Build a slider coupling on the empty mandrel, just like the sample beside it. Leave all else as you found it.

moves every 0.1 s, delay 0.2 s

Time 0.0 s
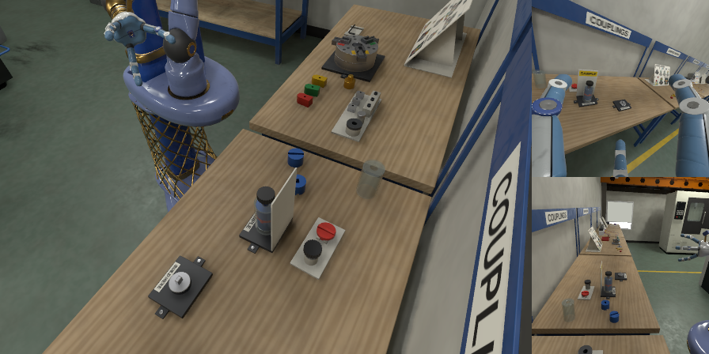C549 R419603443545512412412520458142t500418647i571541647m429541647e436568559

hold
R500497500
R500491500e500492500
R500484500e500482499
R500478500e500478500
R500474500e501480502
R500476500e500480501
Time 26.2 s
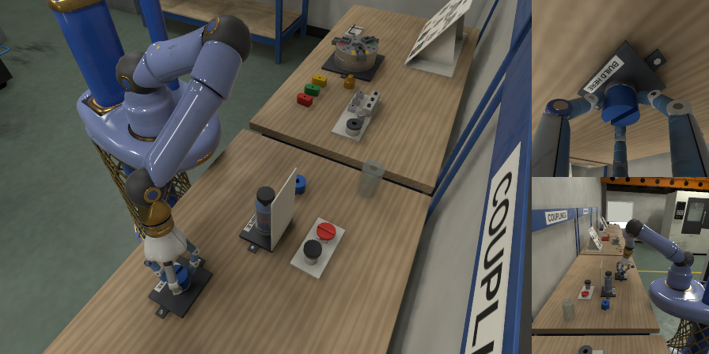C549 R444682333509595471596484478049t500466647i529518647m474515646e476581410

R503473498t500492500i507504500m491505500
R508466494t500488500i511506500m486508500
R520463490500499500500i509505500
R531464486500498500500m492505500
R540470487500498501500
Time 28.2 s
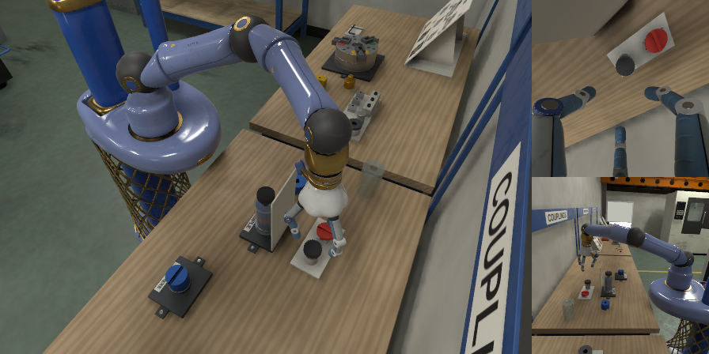C549 R526652345505599485599494491078t500453647i541524647m459524646e488589427

R517521540506497501500
R509526536506497501500
R502528525505498501500
R499528515503499501500
R498523508
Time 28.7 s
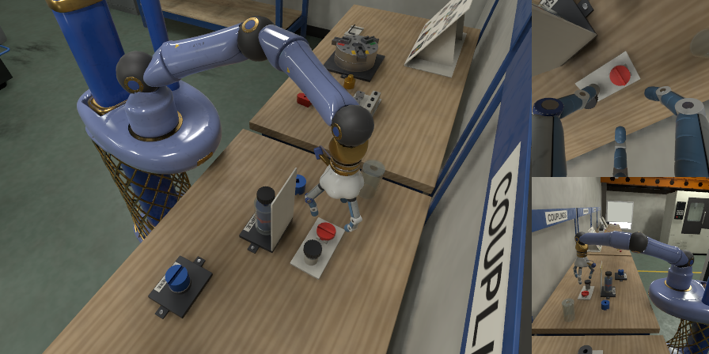C549 R536664366502600497600497496078t500453647i541524647m459524646e491593436

R499515503
R499509501
hold
hold
R500500500
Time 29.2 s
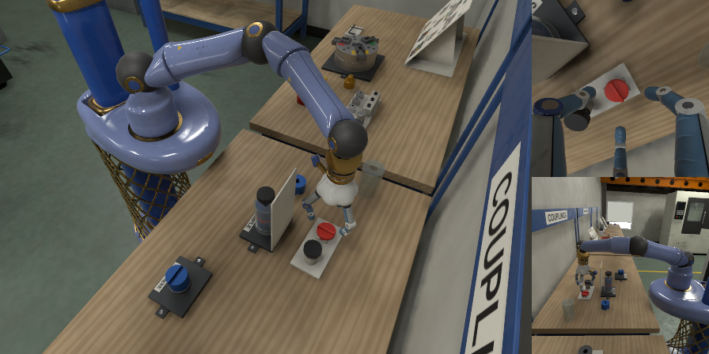C549 R536673370502600499600498496078t500453647i541524647m459524646e492597438

R500500500
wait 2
R498507498t500505500i496497500m504497500
R497516496501499500500
R497521496t500505500
R498523497t500505500i496498500m504498500
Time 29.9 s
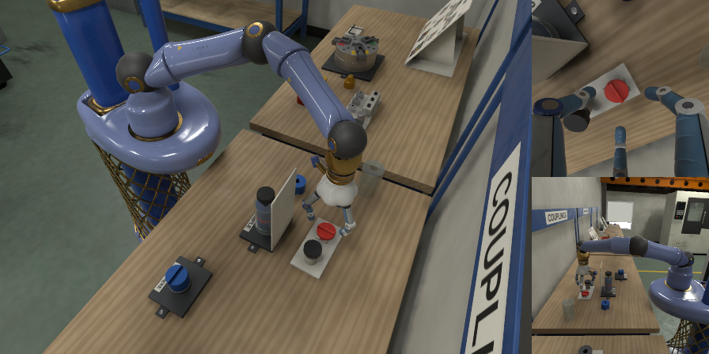C549 R535674369502600499600498496077t500453647i540523647m460523646e492597438

R499522499t500505500i496498500m504498500
R499518499500499500500t500506500i495498500m504498500
R499512500t500506500i496498500m504498500
R500507500t500506500i496498500m504498500
Rt500506500i496497500m504498500
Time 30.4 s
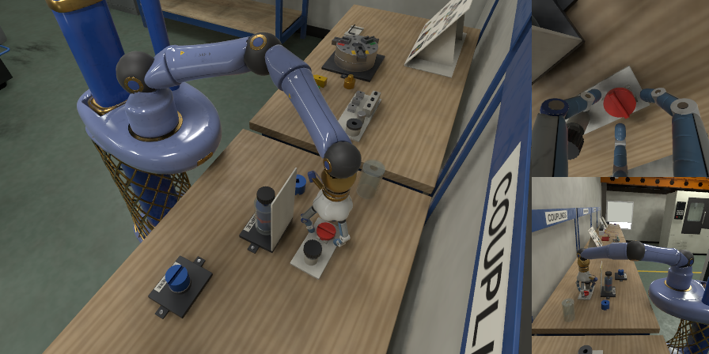C549 R535686368501600500600499498062t500462647i534520647m466520646e494603436

Rt500506500i496497500m504498500
Rt500506500i496497500m504498500
Rt500503500i495498500m504498500
Rt500500499i499500500m504498500
R500500500m504498500
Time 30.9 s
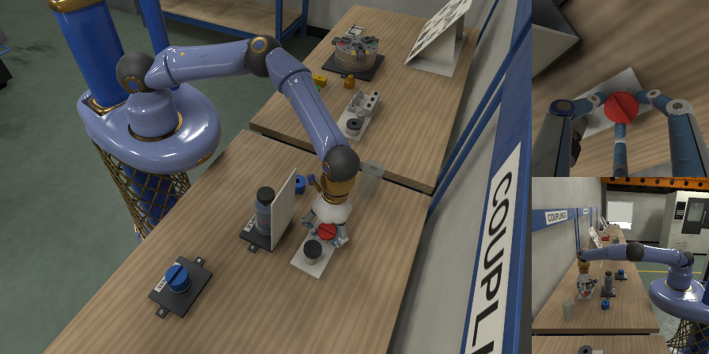C549 R535688368502600500600498498049t500470647i529517647m471517646e494604436

Rm501499500
Rt500506499i494496498m503498499
Rt500509498i490494497m507496498
Rt500511497i487492496m511494496
R500498500
R500491500
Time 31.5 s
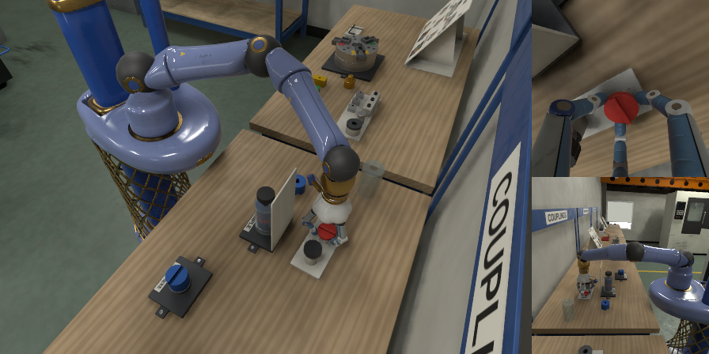C549 R535688368502600500600498498046t500470646i528516647m474515646e494604436

R500481500i488493496
R501470498
R501461496
R501454490
R499452483
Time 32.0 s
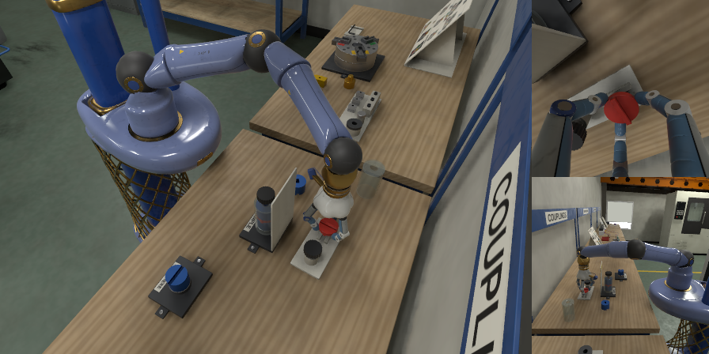C549 R535680368502600500600498498044t500471646i527516647m474515646e493600436

R493456473
R486462466500499500500
R476471462
R468478461500499500500
R462485464
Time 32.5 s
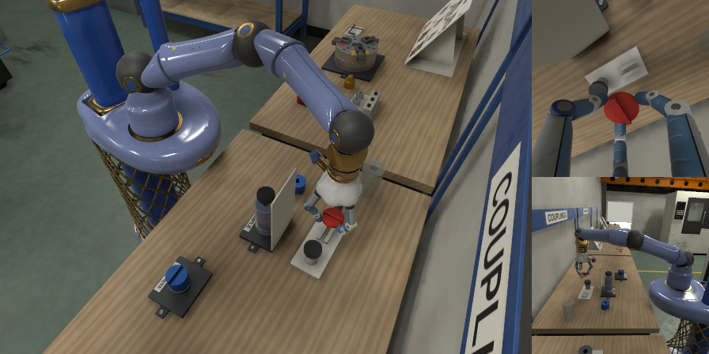C549 R532656357501600499600499499044t500471646i527516647m474515646e488592426

R458490467500499500500
R454493471
R452496474e492494489
R450498478
R449500482500499501500
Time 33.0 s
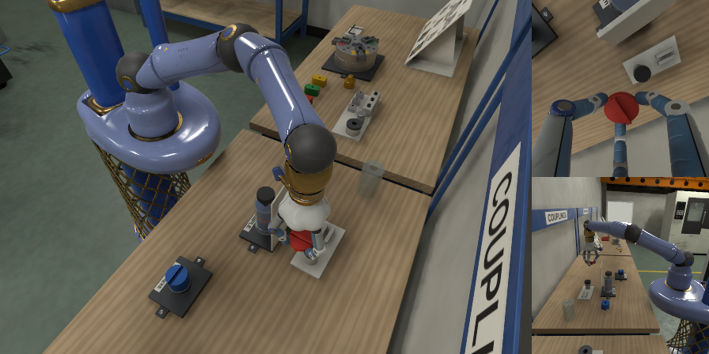C549 R513649339502600499600498501044t500471646i527516647m474515646e482587414

R447502486
R446505489499499500500i488494496m511495496
R446507493
R446510498500499501500
R448513502
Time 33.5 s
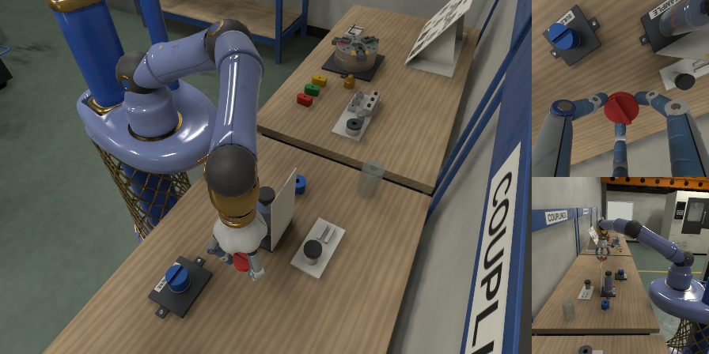C549 R482649327502600499600498502044t500472646i527516647m474515646e477582409

R450517505500499501500
R454521509
R460524511e499502497
R470525511e504509497
R480524509e507514497
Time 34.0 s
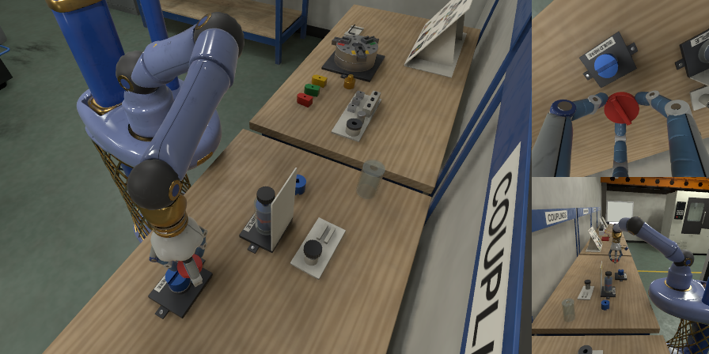C549 R454658329502600498600498504044t500472646i527517647m474515646e473578407

R490520505e507515497
R496515502e506513498
R498508501e504508499
R500503501
hold
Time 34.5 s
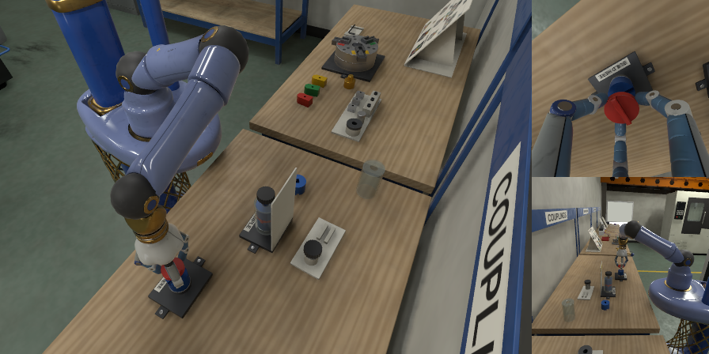C549 R444670332501600498600499503044t500472646i527517647m474515646e475584405

R500500500
hold
R500500500
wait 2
R500505501499498500500
R500509501499497499500
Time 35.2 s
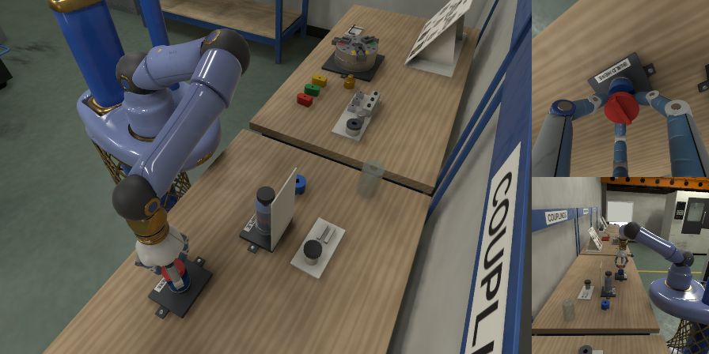C549 R444671333501600498600499503044t500472646i527517647m474515646e476585404

R500508501
R499505501e503505500
R500504501e503506500
R501503500e502504500
R500503499e501503499
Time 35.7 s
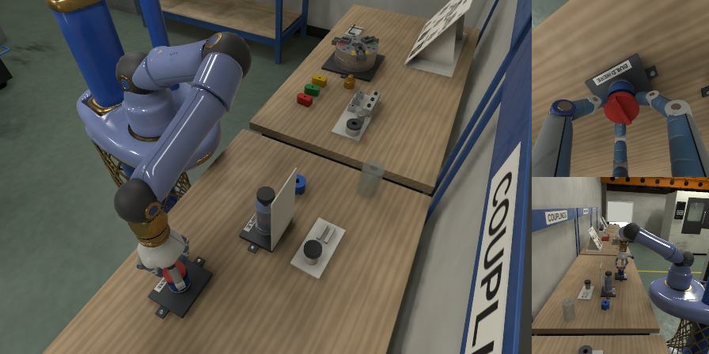C549 R444674333502600498600498506044t500472646i527517647m474515646e476586404

R500503500e501503499
R500503500e502503500
R500503500e502503500
R500503500m512496496e501503500
R500502500e501503500
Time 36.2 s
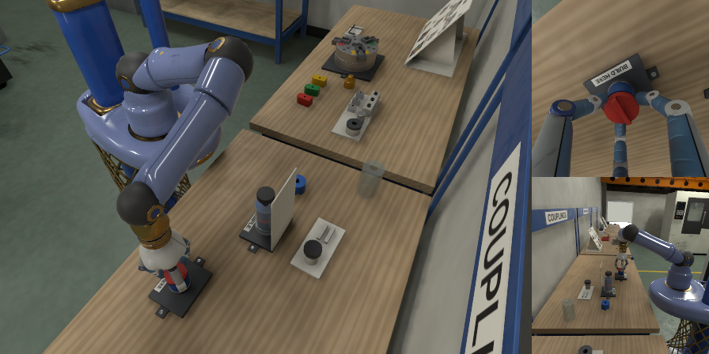C549 R444676333502600498600498506044t500472646i527517647m474515646e477588404

R500501500
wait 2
Rt500507498i491495497m508497497
R500500500t500502499i497498499m503499499
Rt500499500i501500500m499500500
R500498500t500498500i501501500m499501500
R501491501t500498500i501501500m499501500
R503484502499499499500t500498500i502501500m498501500
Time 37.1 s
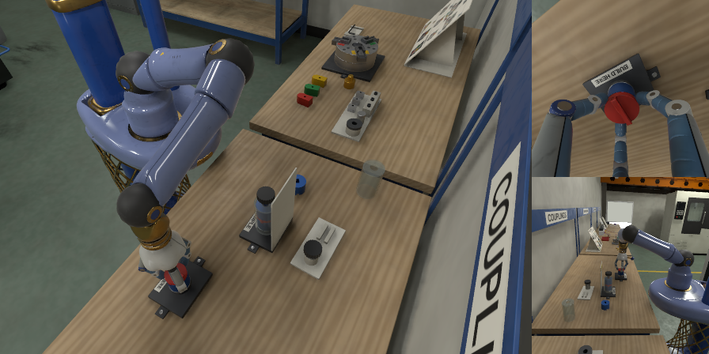C549 R444677333502600498600498506046t500471646i528517647m474516646e477590404

R508476508500497498500t500494500i505503500m495503500
R515471515500495497500t500488500i509505500m491505500
R522469524500491494500t500484500i513507500m487507500
R527470531501487492500i509504500e498472532
R528472535501485492500e497473536
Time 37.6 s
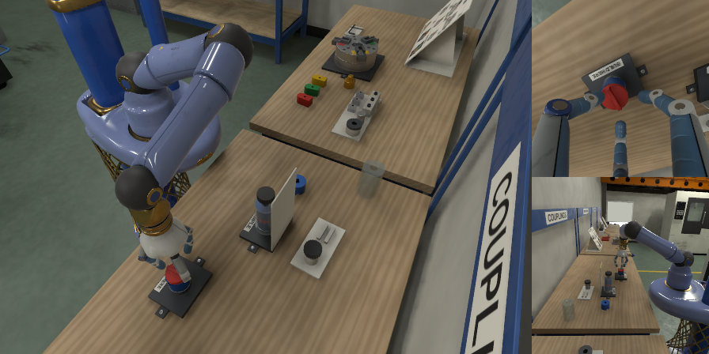C549 R448667336505600497599495510058t500464646i533520647m469519647e477582410

R529476537500485492500e495473539
R530480541499485492500e492474541
R529483542499485493500e490476543
R529486544499485493500e489480544
R529490544498485494500e488483544
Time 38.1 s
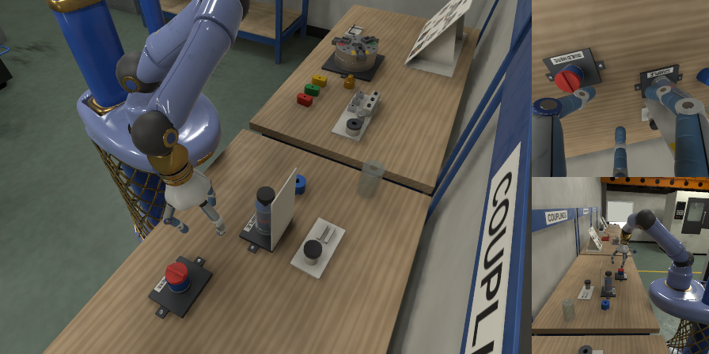C549 R464653356520598499591482536079t500452646i542524647m459524646e475567431

R529494545498485495500e487486544
R529497546498485495500e486490543
R529501545497486495500e487494542
R530505544497486496500e488498539
R531511542496486497500e491502534
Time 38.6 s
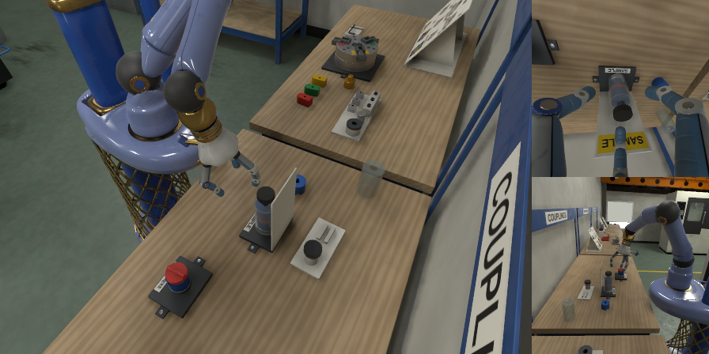C549 R480647381530595501575475561080t500452646i542524647m459524646e468559456

R532516538496486497500e494505529
R534522533496485498500e501509520
R535528526496486498500e508513513
R535532517496487498500e515517505
R532533510496489498500e520520500
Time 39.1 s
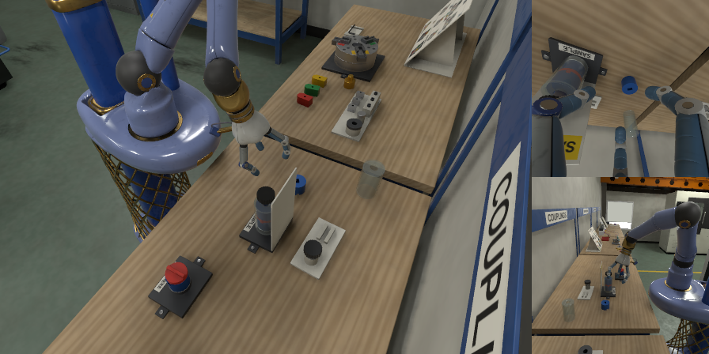C549 R496653401535594502557477579080t500452646i542524647m459524646e465561474

R525531503497492499500
R518527499498495499500
R511522498
R505515498
R502508499
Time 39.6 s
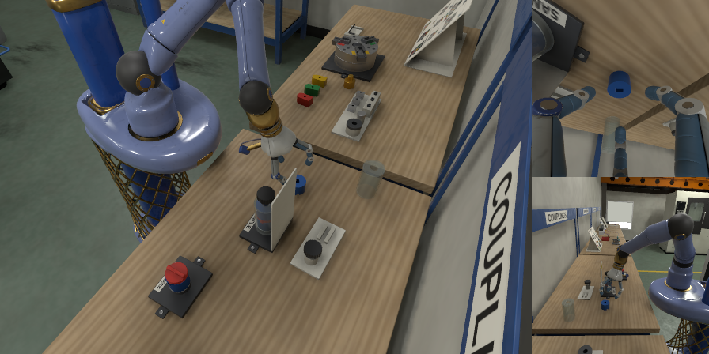C549 R513672408536593503539482590080t500452646i542524647m459524646e475571474

R500504499
hold
hold
hold
R505506501t500505500i496498500m504497500
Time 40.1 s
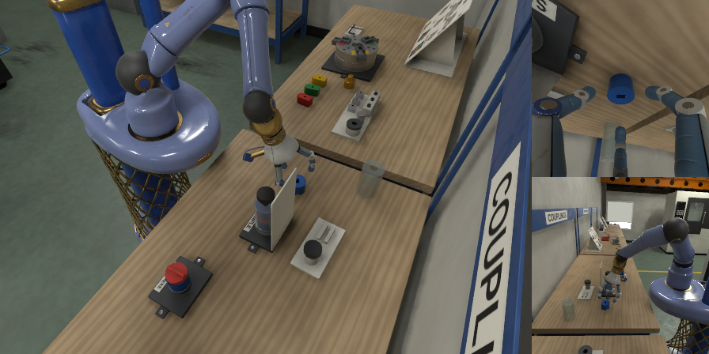C549 R515676408537593503539482590080t500452646i542524647m459524646e477574473

R509513501500500501500
R509518501t500505500i496498500
R505519500t500505500i495497500m504498500
R503518500t500505500m504498500
R501515500t500505500i495497500m504498500
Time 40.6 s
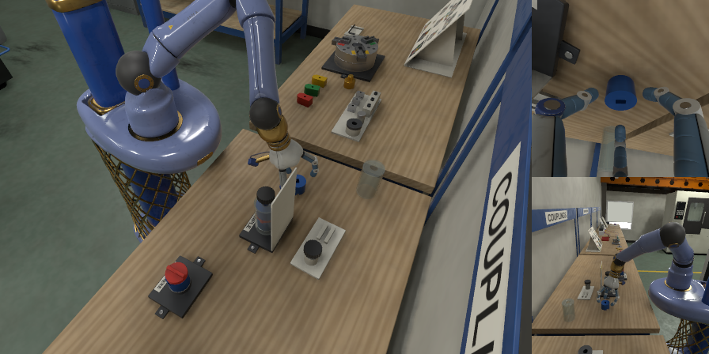C549 R518682408536593503539482590072t500456646i538522647m462522646e480578472

R500510500t500505500i495497500m504498500
R500506500t500505500i495497500m504498500
R500502500t500505500i495497500m504498500
Rt500505500i495497500m504498500
Rt500505500i495497500m504498500
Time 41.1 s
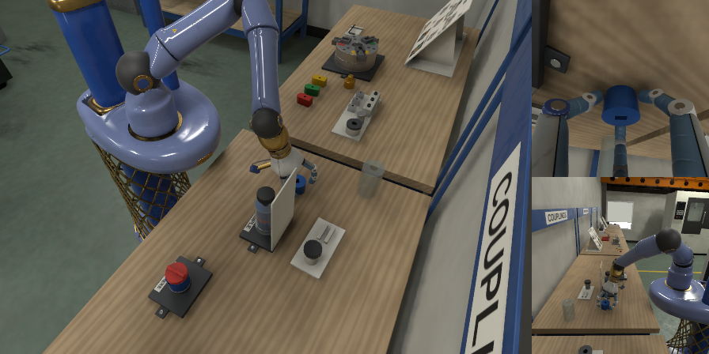C549 R518689408536593503539482590057t500465646i531518647m467519647e483583471

Rt500499500i499500499m504498500
Rt500499500m504498500
Rm504497500
Rm504497500
Ri500499500m504497500
Rt500503499i497497499m503498499
Rt500507498i492495498m507496497
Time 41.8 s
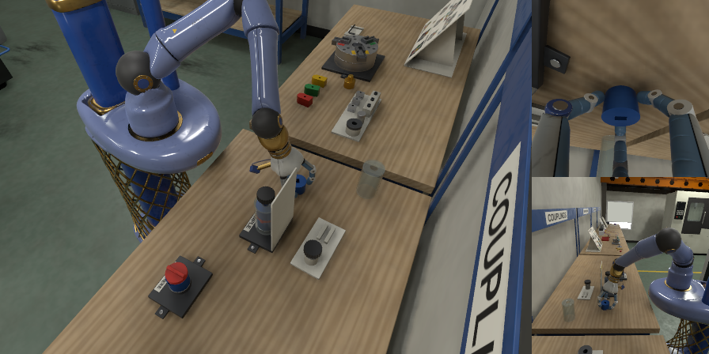C549 R518689408536593503539482590050t500466647i530518646m474515647e483583472

Rt500510497i488493496m511494495
hold
R500498500
R498492500
R496483500500501500500m509495497
R490474499500505500500
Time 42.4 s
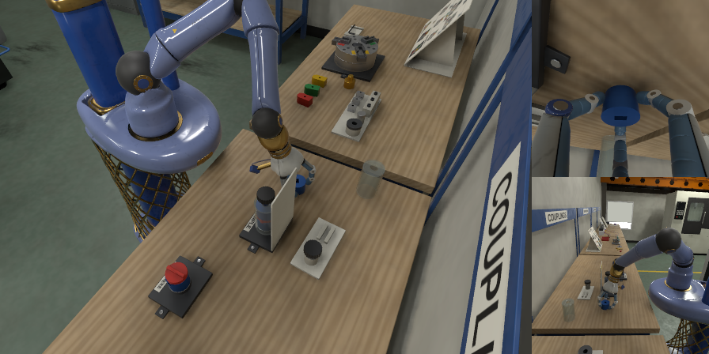C549 R518689408536593503539482590046t500467646i529517646m476514646e483583472

R482469497500509500500
R474465495500516501500
R470462493500523501500
R467462490500526500500
R466464487501527500500
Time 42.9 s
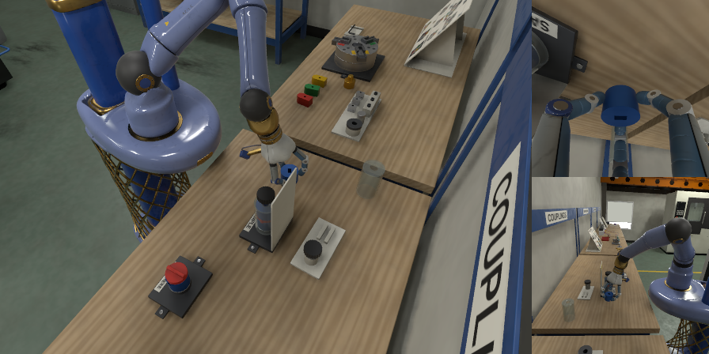C549 R511674407536593498551483584046t500467646i529517646m476514646e475572476

R466466483501527501500
R466468480500527501500e489499514
R466472476500527501500e499506510
R466475471500528501500e506507501
R467480466500528501500e513507492
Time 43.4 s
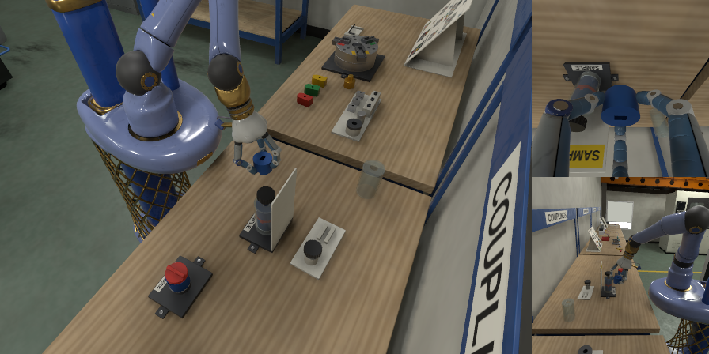C549 R492655398531593482585482549046t500467646i529517646m476514646e462564484

R468484463500528501500e519508483
R470490460500527501500e523509475
R471494458500527501500e525510468
R472499456500527501500e526511463
R473503456499528501500e525513459
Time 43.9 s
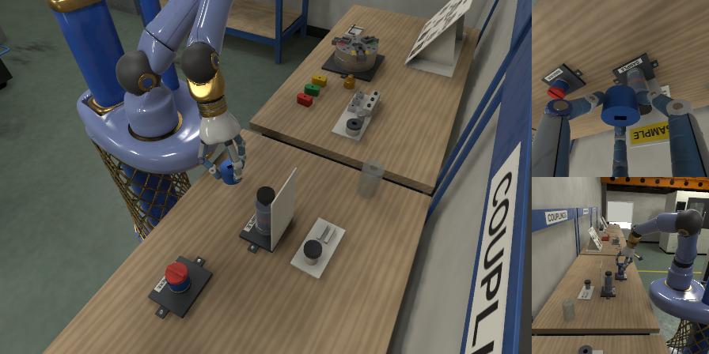C549 R474645380517594470598482500046t500467646i529517646m476514646e469567477

R475507456499527500500e523516456
R475510456499527500500e521519453
R476513457499527500500e518522452
R476516459500526500500e515525452
R477518462500524500500
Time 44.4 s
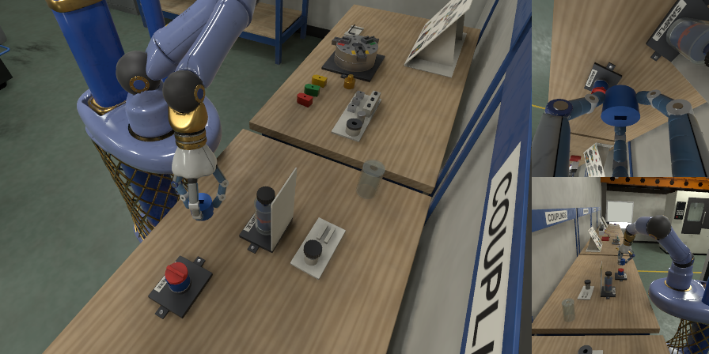C549 R459648355500594466586483451046t500467646i529517646m476514646e482574453

R480520466499520500500
R484521474499513500500
R488520482499507500500
R493517490499503500500
R497513496
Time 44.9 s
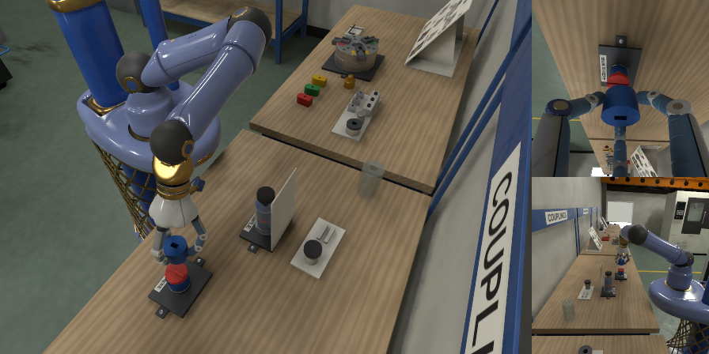C549 R447659336487594470560483422046t500467646i529517646m476514646e487586429

R499508499
hold
R500500500
hold
hold
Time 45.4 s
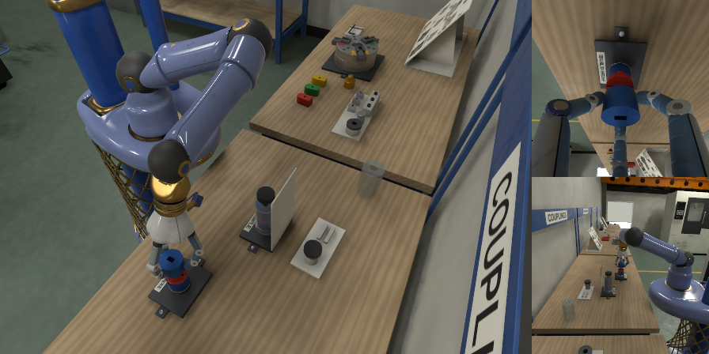C549 R445665333486594470557483420046t500467646i529517646m476514646e487589424

R499504501499499500500
R499507501499498500500
R499506501e503506500
R500504501e503506500
R501504500e501502500
R500503500i488494496m508495497
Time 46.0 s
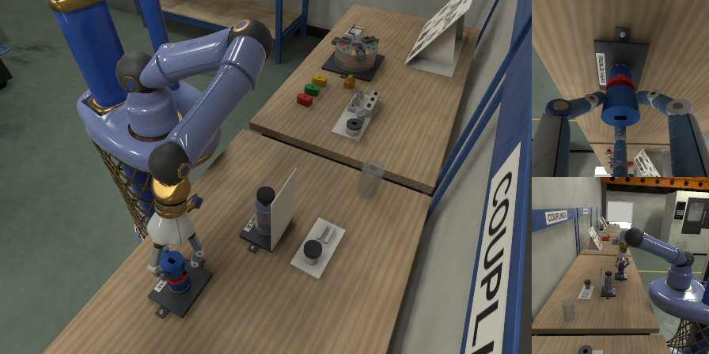C549 R445667333487594468559482421046t500467646i529517646m476514646e487590424

R499502500
R499502500
R500503500
R500503500
R500502500
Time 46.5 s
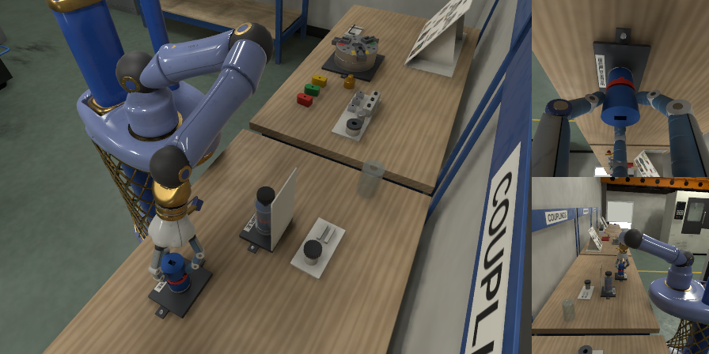C549 R445670333487594468559482421046t500467646i528517646m476513646e488591424

R500502500
hold
hold
hold
hold
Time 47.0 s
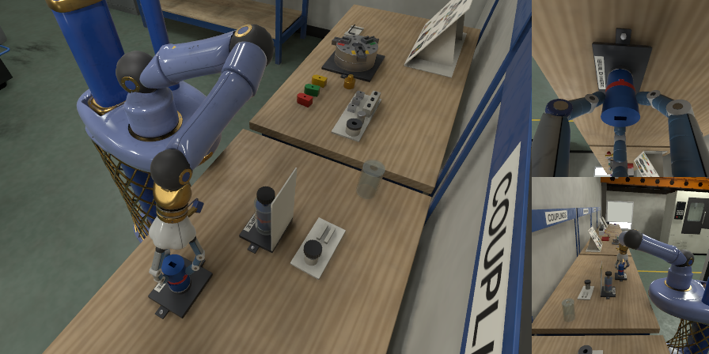C549 R445671333486594468559482421046t500467646i528517646m475513646e488592423

R499500500m509496497
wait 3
Rt500504499i495496498m505498499
R499499499t500499500i499500500m500499500
R500498500i501500500m499500500
R500497500t500498500i501501500m499501500
R500491500t500498500i502501500m498501500
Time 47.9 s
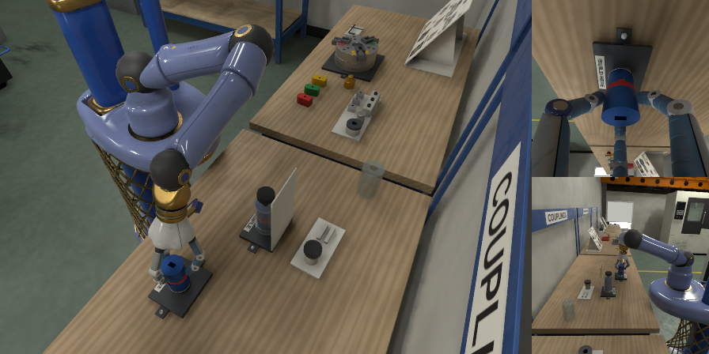C549 R444671333486594469559482421048t500466646i529518646m475514646e488592423

R501483501t500497500i502502500m498502500
R506475506500498501500t500492500i507504500m490506500
R513469513500497500500t500487500i512506500m485509500
R522469522499493500500t500483500i516508500m482511500e501487535
R530472529499488501500t500488500i511506500e501488544
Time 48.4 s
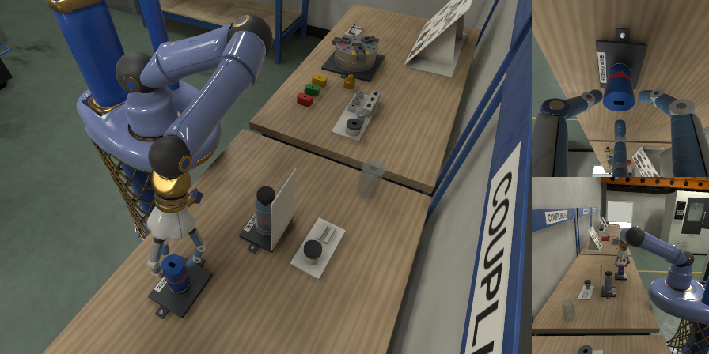C549 R446662335487594468561482422060t500460646i533520646m469517647e487588426

R535476533499484501500e498487549
R536479535499483501500i502501500e494488549
R536482535500482501500e491489548
R537483536500481500500e488490547
R537484536499481500500e486492545
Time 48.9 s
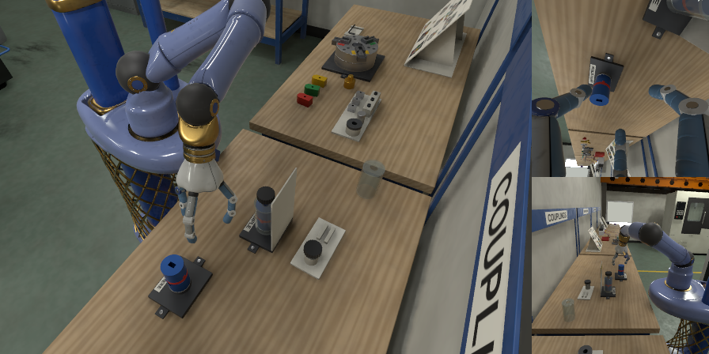C549 R462649349494593463576481438090t500446646i546527646m454527647e486581450

R537485536499482500500e485494542
R538487536499482500500e483496539
R539489535499482500500e483497535
R540490535499481500500e483497531
R540491534499481499500e483497526
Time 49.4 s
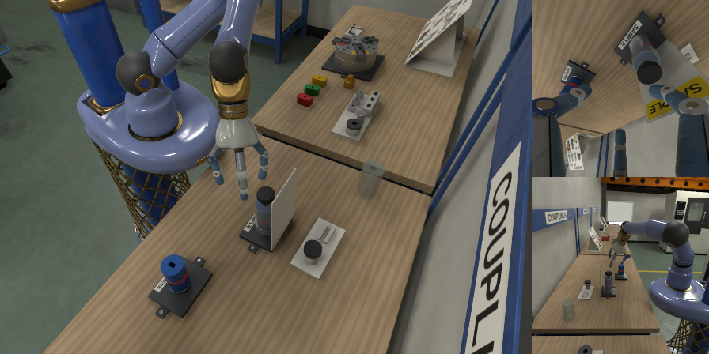C549 R485640371508592461594480472091t500446646i546527646m454527647e478577475

R542493532499482499500e485498521
R544495531499482499500e488499516
R545499529500481499500e491499511
R546501526499481499500e494499506
R547504523499481499500e499499501
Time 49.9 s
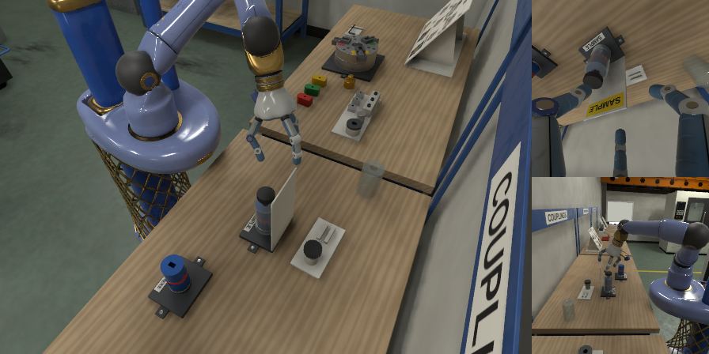C549 R509636390521591464598480507091t500446646i546527646m454527647e470577489

R548507520499482498500e503500496
R550511516499482498500e508503492
R550514514499481498500e512504487
R549518511499481498500e515506484
R548521508500482498500e517509481
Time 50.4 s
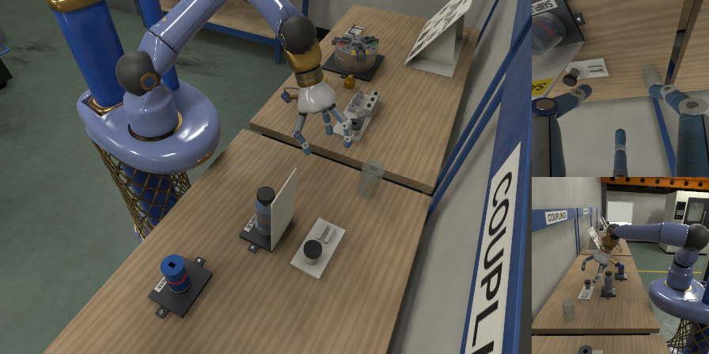C549 R536640402534590471589479540091t500446646i546527646m454527647e471578489

R545523506500484498500e519512480
R540524504499486498500
R532525502499490498500
R522524501500495498500
R512520500
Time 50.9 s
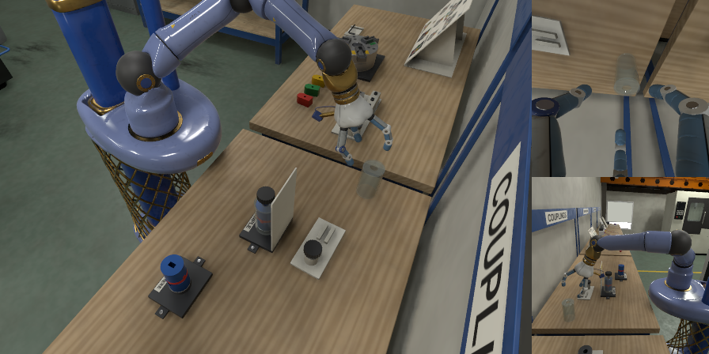C549 R560652407542589482573479565091t500446646i546527646m454527647e480584480

R505516499
R502509498
R501504499
R500501500500499500500
hold
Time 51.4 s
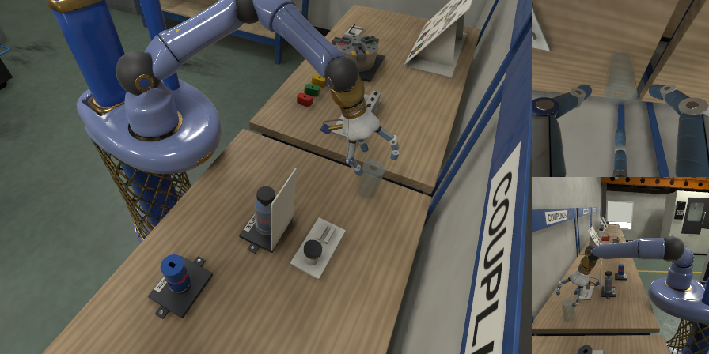C549 R565661407544588483571478567091t500446646i546527646m454527647e484590477

hold
hold
R504507498501501500500t500505500i496497500m504497500
R508514496
R508519496t500505500i496497500m504497500
R505520498501500500500t500505500i495498500m504498500
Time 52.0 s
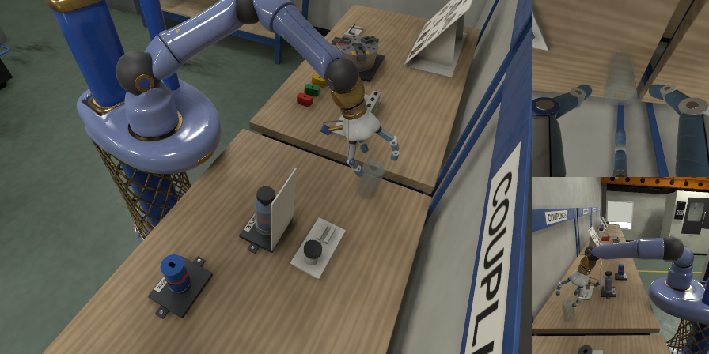C549 R566662407544589484571478567090t500447646i546527646m454527647e485591476

R502519499t500505500i495498500m505498500
R501516499t500505500i495498500
R500511500t500505500i496497500m504498500
R500506500t500505500i496497500m504497500
Rt500505500i496497500m504497500e500498498
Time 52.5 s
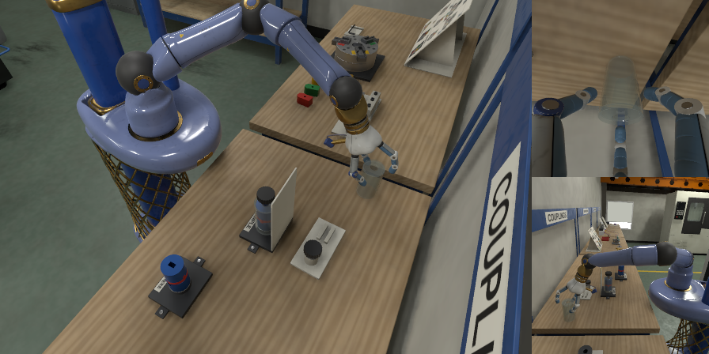C549 R569672406543589485571477566074t500455646i539523647m460523647e488596473

Rt500505500i496498500m504497500
Rt500505500i496498500m504498500
Rt500499500i496498500m505498500
Rt500499500i500499500m505498500
Ri501500500m505497500
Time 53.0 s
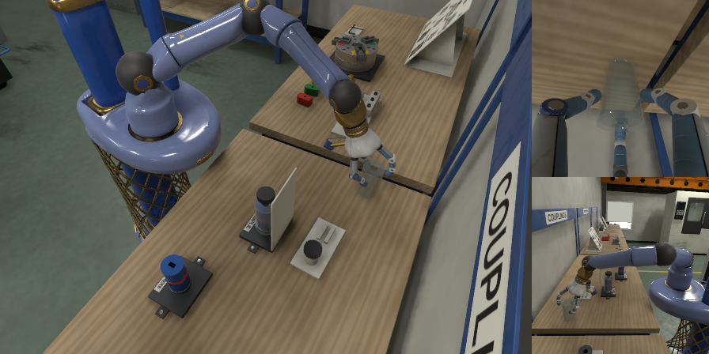C549 R569674406543589485571477566062t500462647i534520647m466520647e488596473

Rt500503499i497498499m502499499
Rt500507499i492496498m506496498
Rt500510498i487493497m510494497
Rt500510498m511494497
R500500500i488493497
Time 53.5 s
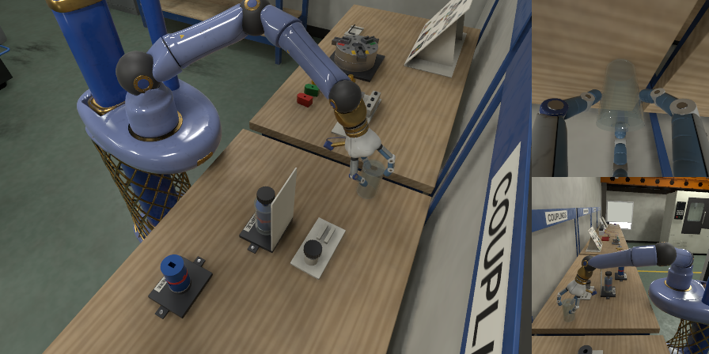C549 R569674406543589485571477566059t500462646i533519646m469518646e488596473

hold
R500499500
R499491499
R497483497500501500500
R492476490500502500500
R487472481500503500500
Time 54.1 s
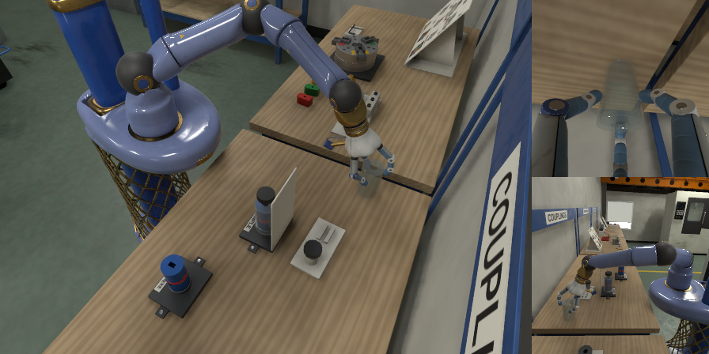C549 R569673406543589485571477567057t500462646i533519646m470517646e488595473

R480472472501505500500
R475472466501507500500
R472475464500509501500
R472477463500509501500
R471478462500510501500
